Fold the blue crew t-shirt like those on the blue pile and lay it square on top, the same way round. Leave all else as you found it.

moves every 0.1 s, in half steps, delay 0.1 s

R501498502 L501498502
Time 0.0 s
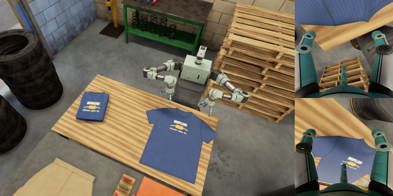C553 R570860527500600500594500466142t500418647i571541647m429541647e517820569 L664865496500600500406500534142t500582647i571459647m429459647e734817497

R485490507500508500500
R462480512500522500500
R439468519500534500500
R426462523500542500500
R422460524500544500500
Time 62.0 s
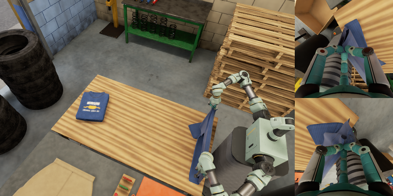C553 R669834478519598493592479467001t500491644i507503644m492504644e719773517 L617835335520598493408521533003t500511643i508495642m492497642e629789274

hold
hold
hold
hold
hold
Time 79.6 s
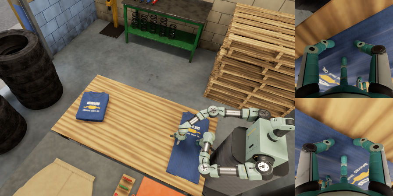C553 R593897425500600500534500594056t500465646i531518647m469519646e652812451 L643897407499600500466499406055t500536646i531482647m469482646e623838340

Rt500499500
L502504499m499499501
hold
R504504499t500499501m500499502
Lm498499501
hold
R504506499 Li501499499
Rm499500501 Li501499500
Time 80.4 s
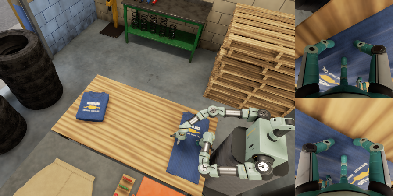C553 R593897425500600500534500594056t500464647i531518646m469518647e652811451 L643897407499600500466499406056t500536646i531482646m469482646e623838340

Rt500504500i497498500m504497500 Lt500496500i497502500m502501501
Rt500508498i491495498m510494497 Lt500495500m503502500
R504504499t500521492i475485489m527484488 Li496502500m504502500
Rt500532485i463479477m538478476 L504504499t500493498i491505497m509505497
R503502501t500525489i471483482m529483482 Lt500480493i476514489m525515489
Rt500510498i487494495m513494495 Lt500471486i466520478m536521478
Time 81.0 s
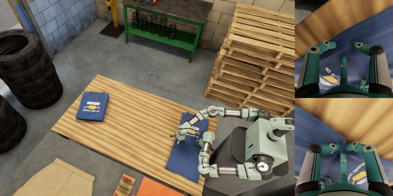C553 R593898425500600500534500594007t500487640i510504638m491503638e653812451 L642898407500600499466499406018t500520642i514492640m485492641e623838340

R503500501t500503501i494499500m506499500 Lt500479491i476514486m525515486
R504502501t500500502i498500502m503501502 L504500499t500494499i493504499m508504499
Rt500502502i497500502m504500502 Lt500501503i499499503m502499503
Rt500502502i498500502m503500502 L502504499t500501503i501498504m500498504
Rt500501502i499500501m502501502 L502506499t500499502i499499503m501499503
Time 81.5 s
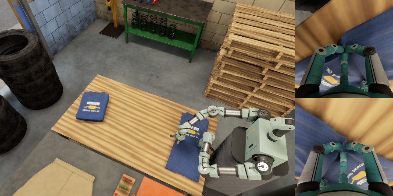C553 R593897425500600500534500594009t500487644i512506644m490505643e653812452 L643898407500600500466499406006t500514642i509496641m491496641e624839340

Ri499500501m501501502 Lt500498503i499499503m501499503
Rt500499501i500501501m500501501 Lt500500502i500499502m499499502
Rt500498501i500501501m499501501 Lt500501502i501499502m499499502
Lm498499502
Rt500497502i501501501 L503504501t500502502i502499501
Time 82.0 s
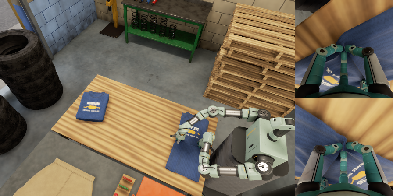C553 R593897425500600500534500594011t500487645i513508646m489505644e653812451 L643898407500600500466499406006t500511644i510494644m491495644e623839340

Rm499502502 Lt500503502i502499501m497498502
hold
Li502499501m497498502
hold
Lt500503502
Lm497498502
Li502499501
hold
Rt500497502m498502502 Lt500504502i503499501m496497502
R504504499t500493502i503502500m494504502 L502504499t500508502i506497501m493496502
Rt500489502i507504501m490507502 Lt500512502i509495501m489493502
Rt500488501i508504500m489507501 Lt500513502i510494501m488493502
Rt500489502m490507502 L501504497t500513503i509495502m488493503
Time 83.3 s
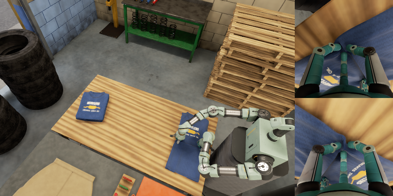C553 R593897425500600500534500594026t500480645i520512647m483509645e653812451 L643898407500600500466499406023t500519644i519489645m484491644e623839340

R506504498t500490502m490507502 Lt500512503i507496502m489493504
Rt500491502m491506502 Lt500511503i506497502m490493504
Rt500491502m492506502 Lt500510502i505497501m490493503
Rt500492502m493506502 Lt500509502
R506506498t500499501i496498499m500501501 Lm491494503
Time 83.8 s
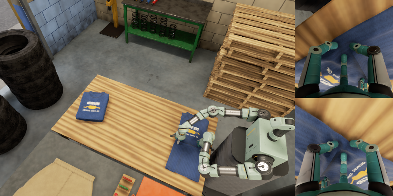C553 R593897425500600500534500594035t500474645i522513647m478512645e653812452 L643897407500600500466500406035t500526646i524486647m479488645e623839340

Rt500507498i489494495m509495497 L499504498t500500501i496502499m500500501
Rt500514495i481489491m517490493 Lt500491498i486508495m511506496
Rt500514494i482490490m518490491 Lt500484494i478513489m520511490
Rt500507498i492496497m509495497 Lt500484493i480512489m519511490
Rt500501501i498500500m503499500 Lt500493498i492505497m508505497
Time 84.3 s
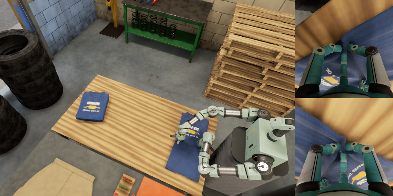C553 R593898425500600500534500594010t500485642i510505641m488506642e653812451 L643898407500600499466499406005t500513641i508497640m491496640e624839340

Rt500498503i501501502m500501502 Lt500501502i500499502m501500502
Ri502501502m499502502 Lt500502503i502498503m499498503
Rt500497502i502502502m498502502 Lt500502502i502497502m498498502
Rt500503500i495498499m505498499 L502502499t500498500i497501499m503501499
R504504499t500507497i489494494m510495495 Lt500500501i499500500m501501500
Rt500507498i490494495 Lt500502501i501499501m499499501
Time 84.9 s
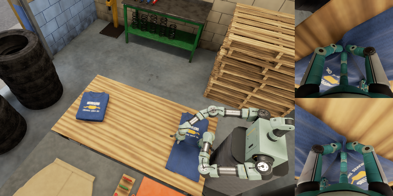C553 R593897425500600500534500594012t500485644i511507644m488507644e653812452 L643898407500600499466499406007t500513643i510495643m491495642e624839340

Rt500504499i494497497m506497497 L502504499t500503502i502498502m498499502
R504504501t500501500i498499499m503499499 Li503498502m497498502
Rt500499501i499500500m501500501 Lt500504502m497498502
R504506501t500498501i500500501m500501501
Ri501501501m499501501 Li502499501m496498502
Rt500498501i501501501m498501501 Lt500504502
Rt500497502i502501501m498502502 Li502499501
Rm498502502
Ri502501501m497502502 Li502499501
hold
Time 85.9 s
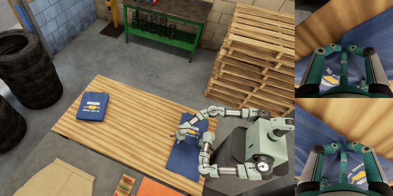C553 R593897425500600500534500594014t500485644i513508646m487507644e653812451 L643898407500600500466499406011t500514644i513492645m489494644e623839340

hold
Rt500500501i496498499m502499500 Lt500501501i498501499m500500501
R504506501t500511495i483490490m514492492 Lt500491496i485509491m513507493
R504504501t500521487i471483477m527485479 Lt500480489i473516479m525514481
R504504501t500528481i466480468m533481470 Lt500474483i468518471m531518471
hold
Rt500525483i468482470m531483472
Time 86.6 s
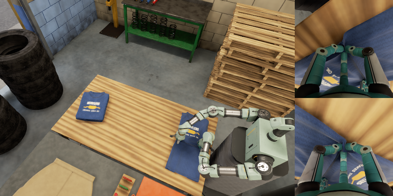C553 R593898425500600500534500594004t500490643i509505643m491504642e653812451 L643898407500600500466499406003t500510643i508496642m492496642e624839340

R504504501
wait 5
L504504499
hold
R504506501
hold
R504504501
hold
hold
R508494506 L506496505
R510484512 L509486510
R512476517 L510476513
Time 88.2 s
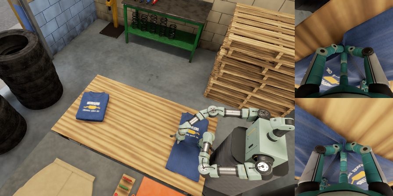C553 R593897425500600500534500594004t500490643i509505643m491504642e653811452 L643898407500600499466499406003t500510643i508496643m492496642e623839340

R510468520 L511468515
R512466519 L511464515
R511464515 L511464515
R509464516 L511464515
R509466516 L511466515
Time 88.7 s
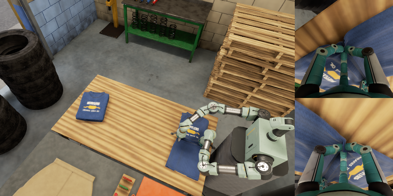C553 R595891429500600500534500594004t500490643i509505643m491504642e654806458 L645892410500600499466499406003t500510643i508496643m492496642e622835344

R507466517 L511466515502500499500
R508466519 L511466515
R509466516 L511466515
R509464516 L511466515
R510466518 L511466515m531517472
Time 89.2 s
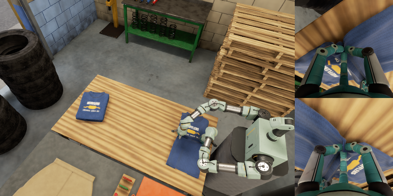C553 R596885432500600500534500594004t500490643i509505643m491504642e655801463 L646885413500600500466500406003t500510643i508496643m492496642e622832348

R509468516 L510468513
R506476513 L509476510
hold
hold
L502496499
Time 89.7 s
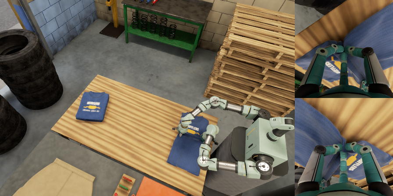C553 R596881435500600500534500594004t500490643i509505643m491504642e655799465 L647881415500600500466500406003t500510643i508496643m492496642e621830351

hold
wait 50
R505480511 L505482511
R509464522 L508466520
R512450532502500499500 L512452532
R515446535 L515448535
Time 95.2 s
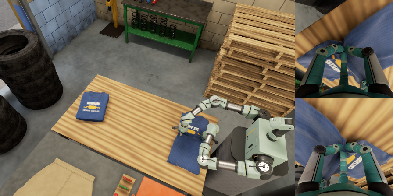C553 R597878437500600500534500594004t500490643i509505643m491504642e657796468 L648878418500600500466500406003t500510642i508496643m492496642e621827354

R517446535 L516446537
R515446535 L515446535
R517446535 L515446535
R517446535 L514448533
R517444535 L515446535
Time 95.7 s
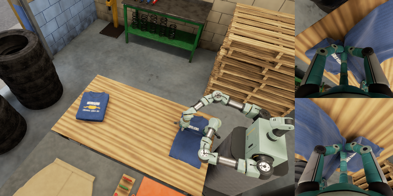C553 R600868444500600501534499594004t500490643i509505643m491504642e660788475 L650868425500600500466500406003t500510642i508496643m492496642e622820363

R516444533 L515446535500500500500
R514444533 L515444535
R514444533 L515446535
R514444533 L514446533
R516444533 L514446533
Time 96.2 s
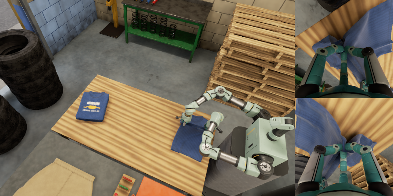C553 R602857451500600501534499594004t500490643i509505643m491504642e664781480 L653858433500600500466500406003t500510642i508496643m492496642e623812371

R516444531 L514446531
R513446529 L513446529
R513446529 L513446529500500500500
R513446527 L513446527
R513446527 L513446527
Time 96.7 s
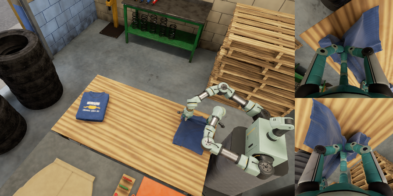C553 R605846459500600501534499594004t500490643i509505643m491504642e669774484 L655846440500600500466500406003t500510642i508496643m492496642e626804378

R513446527 L512446526
R514446525 L514446525e514450525
R514446525 L512446526e514446525
R514446525 L514446525
R512446526 L514448525
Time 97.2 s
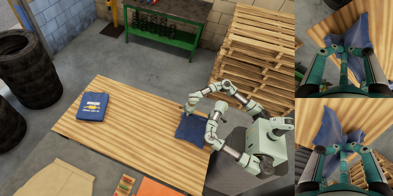C553 R607837464500600501534499594004t500490643i509505643m491504642e673768487 L657837445500600499466499406003t500510642i508496643m492496642e629794383

R512446526 L512448526
R513446527 L512448526
R513446527 L512446526
R513446527 L513446527
R512446526 L513444527
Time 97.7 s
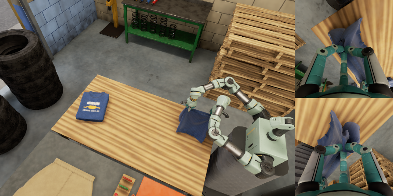C553 R609826470500600501534499594004t500490643i509505643m491504642e677762489 L660827451500600499466499406003t500510642i508496643m492496642e634785388

R512444526 L515444527
R512444526 L514444525
R512448526 L513448523
R510462518 L509462516
hold
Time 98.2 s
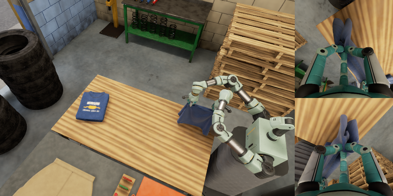C553 R611817475500600501534499594004t500490643i509505643m491504642e680757489 L662818456500600499466500406003t500510642i508496643m492496642e639777392

R503490501
hold
hold
hold
hold
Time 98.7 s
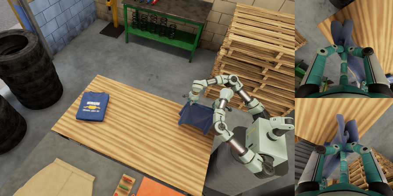C553 R611816476501600501534499594004t500490643i509505643m491504642e680757489 L662817457500600500466500406003t500510642i508496643m492496642e640776393

hold
R503496495
L503498495
hold
hold
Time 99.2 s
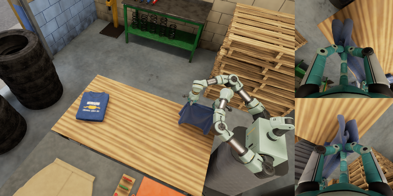C553 R611816476501600501534499594004t500490643i509505643m491504642e680757489 L662817457500600500466500406003t500510642i508496643m492496642e640776393

L503496495
hold
hold
hold
R501490497 L503490495
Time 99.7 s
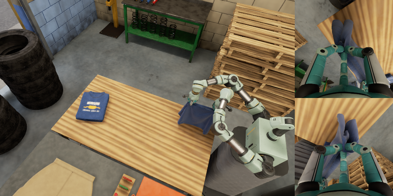C553 R611816476501600501534499594004t500490643i509505643m491504642e680757489 L662817457500600500466500406003t500510642i508496643m492496642e640776393

R501476497e492486496 L503478495e501484502
R501456496e492466496 L503458495e501466502
R503438495e492448496 L501440497e503446501
R503428495e494440494 L503430497e503436503
R503430497e494442494 L503430497e503436503
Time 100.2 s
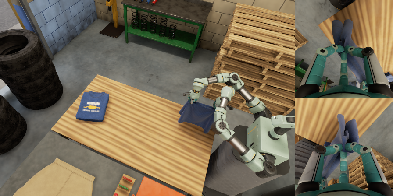C553 R611808475501600501534499594004t500490643i509505643m491504642e680749489 L662809457500600500466500406003t500510642i508496643m492496642e640769393

R503436497e492446494 L503434497e503440501
R501442497e492450496 L501442497e501446502
R501444497e492450496 L501444496e501446502
R501444497e492450496 L501446496e501448502
R503446497e492452496 L503446495e501450502
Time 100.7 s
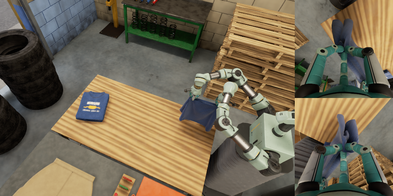C553 R611797476501600501534499594004t500490643i509505643m491504642e680738488 L662797457500600500466500406003t500510643i508496643m492496642e640757393

R503456495e491458499 L503456495e499458503
R503470495e492472500 L503470495i470517472
hold
R501494497
L501498497
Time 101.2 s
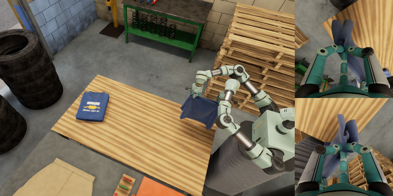C553 R611791475501600501534499594004t500490643i509505643m491504642e680732489 L662792457500600500466500406003t500510643i508496642m492496642e640751393

hold
hold
hold
hold
hold
hold
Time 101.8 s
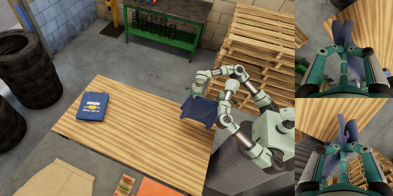C553 R611791476501600501534499594004t500490643i509505643m491504642e680732489 L662792457500600500466500406003t500510643i508496642m492496642e640752393

hold
hold
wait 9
R509498501504500499500 L503496503504500499500
R517498507506500498500 L504496511508500498500
R523498512508500498500 L503496518511500496500
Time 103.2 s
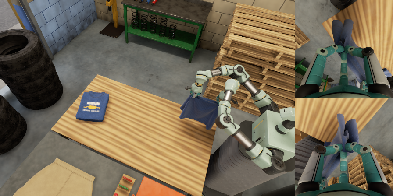C553 R612791477501600502534497594004t500490643i509505643m491504642e681732489 L662792458501600502466502406003t500510643i508496642m492496642e640752393

R525496513510500497500 L504498520511500496500
R525498513510500497500 L505498522511500496500
R525498513510500497500 L505498522513500496500
R525498513509500495500 L504498520513500496500e498508501
R525498513509500495500 L504498520513500496500e497506499
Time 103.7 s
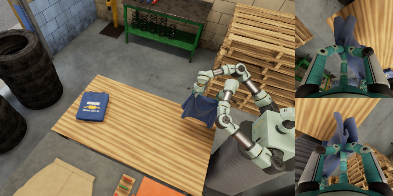C553 R616792480503600508534492594004t500490643i509505643m491504642e683730491 L662792463503600509466510406003t500510643i508496642m492496642e640755393

R525498513511500495500 L504498520513500496500
R525498513511500496500 L505498522513500496500
R525498513510500497500 L505498522513500494500
R525498513510500497500 L505498522511500495500
R526496515510500497500 L505496522511500496500
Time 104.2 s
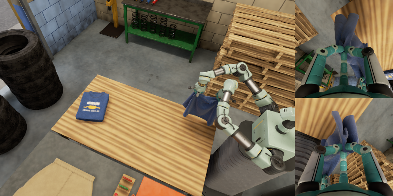C553 R621792484506599515534484593004t500490643i509505643m491504642e686728492 L663792468507598518467519408003t500510642i508496642m492496643e640757394

R525496513510500497500 L505496522513500496500
R525496513509500495500 L504498520513500496500
R525498513509498495500 L504498520513500496500
R523498514510498497500 L504498520513500496500
R523498514511500496500 L504496520513500496500
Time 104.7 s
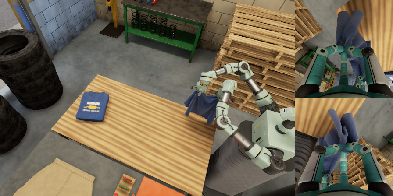C553 R626792487508597521533478592004t500490643i509505643m491504642e689727493 L664792473510596526467528410002t500510642i508496643m492496643e640760394

R525498513511500496500 L504498520513500496500
R525498513510500497500 L504498520511500496500
L504498513
R511498503504500499500
hold
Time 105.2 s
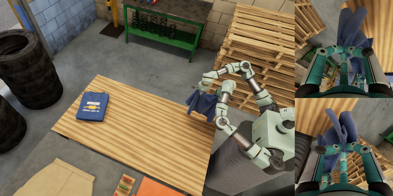C553 R629792490509596526532473591004t500490643i509505643m491504642e691725494 L664792477511594531468533411002t500510642i508496643m492496643e640763395

L501496497502500499500
L501496496
hold
hold
hold
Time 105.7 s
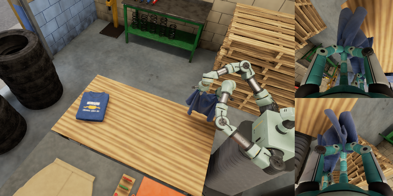C553 R629792490510596526532472590004t500490643i509505643m491504642e691725494 L664792477512594532468534412002t500510642i508496643m492496643e640763395

hold
hold
hold
hold
hold
hold
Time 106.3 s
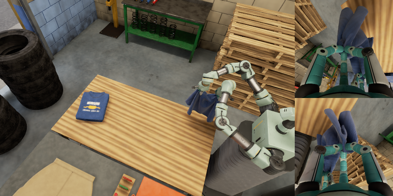C553 R629792490509596526532472590004t500490643i509505643m491504642e691725494 L664792477512594532468534412002t500510642i508496643m492496643e640763395

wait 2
R496496501 L509498495
R491496505 L515498495502500499500
R486496509 L522498495
R484496509 L524498495
R485496511 L524498495504500499500
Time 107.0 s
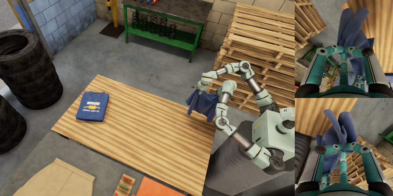C553 R627792492510596526532472590004t500490643i509505643m491504642e689726493 L666792477512594533468535412002t500510642i508496643m492496643e640764395

R485496511 L524498495
R485496511 L525498494
R484498509 L525498494502500499500
R484498509 L525498494504500499500
R486498509 L524498495
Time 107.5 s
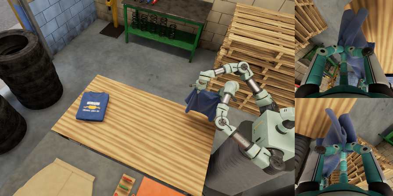C553 R623792494510596526532472591004t500490643i509505643m491504642e687727492 L671793477512593534468536412002t500510642i508496643m492496643e641765396

R489496505 L518498497
hold
hold
hold
hold
hold
